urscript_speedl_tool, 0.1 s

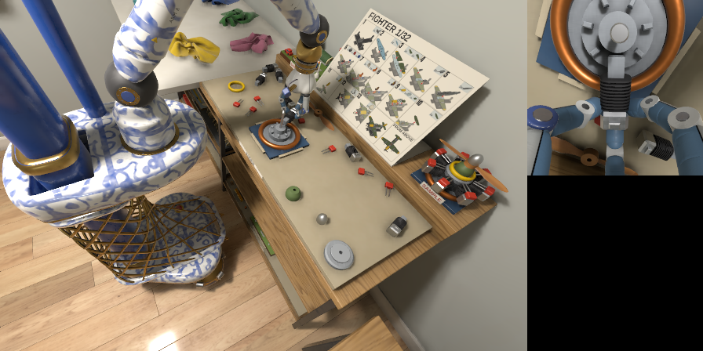R 156 524 671, 0 100 -2, -43 1 90, 21, tips 0 -21 146, 17 10 146, -13 7 144. Base. Camera 1451, 8 80 60, 99 -10 0

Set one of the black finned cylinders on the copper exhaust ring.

speedl(in_tool([-0.005, 0.003, 0.019, -0.02, 0.05, -0.04]), a=5)
rq_move(244)
set_thumb([0.000, 0.000, 0.000])
set_index([0.000, 0.000, 0.000])
set_middle([0.000, 0.000, 0.000])
set_base([0.000, 0.000, 0.00])
